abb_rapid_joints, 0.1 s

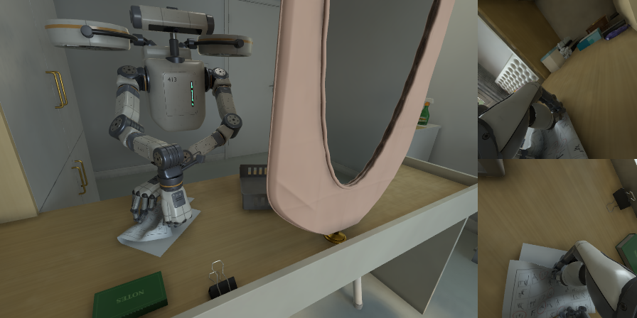R joints 53 12 -43 49 40 -89 3, 490 -139 15, -57 -20 -80, 75 26 -60, 0, tips 12 40 125, 18 49 125, 6 45 63, -11 43 56, -22 41 51. L joints 50 -3 -88 62 16 -17 41, 455 -232 26, 23 -36 -90, -49 76 -43, 0, tips 15 -45 123, 24 -50 125, 6 -49 125, -10 -43 57, -22 -41 51. Torso joints 562. Camera 1089 -229 438, -83 43 -36, 45 89 2
T_ROB_R: MoveAbsJ [52.8,11.9,-43.5,48.9,39.6,-89.1,2.6], vmax, fine, tool0;
T_ROB_R: g_MoveTo 0.0;
T_ROB_R: Set_thumb [12.5,40.5,125.5];
T_ROB_R: Set_index [18.5,49.4,125.2];
T_ROB_R: Set_middle [6.1,44.6,62.9];
T_ROB_R: Set_ring [-10.5,43.1,55.8];
T_ROB_R: Set_little [-21.9,41.5,51.0];
T_ROB_L: MoveAbsJ [50.4,-2.6,-87.6,62.3,15.8,-17.3,41.0], vmax, fine, tool0;
T_ROB_L: g_MoveTo 0.0;
T_ROB_L: Set_thumb [15.5,-44.7,122.5];
T_ROB_L: Set_index [24.4,-49.5,125.3];
T_ROB_L: Set_middle [5.9,-49.0,124.8];
T_ROB_L: Set_ring [-10.0,-42.9,56.6];
T_ROB_L: Set_little [-22.1,-41.4,51.2];
Set_torso [562.1];

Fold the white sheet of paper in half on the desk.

T_ROB_R: MoveAbsJ [52.6,11.8,-43.6,48.4,39.6,-88.6,2.2], vmax, fine, tool0;
T_ROB_R: g_MoveTo 0.3;
T_ROB_R: Set_thumb [16.2,56.3,120.2];
T_ROB_R: Set_index [19.0,37.4,119.9];
T_ROB_R: Set_middle [6.1,44.1,63.2];
T_ROB_R: Set_ring [-10.7,42.9,55.5];
T_ROB_R: Set_little [-21.3,41.1,51.3];
T_ROB_L: MoveAbsJ [49.8,-3.2,-87.8,60.1,15.7,-15.7,40.7], vmax, fine, tool0;
T_ROB_L: g_MoveTo 0.2;
T_ROB_L: Set_thumb [15.7,-50.7,119.6];
T_ROB_L: Set_index [21.7,-42.6,122.3];
T_ROB_L: Set_middle [5.5,-44.3,122.1];
T_ROB_L: Set_ring [-10.0,-42.9,55.7];
T_ROB_L: Set_little [-21.7,-41.2,51.1];
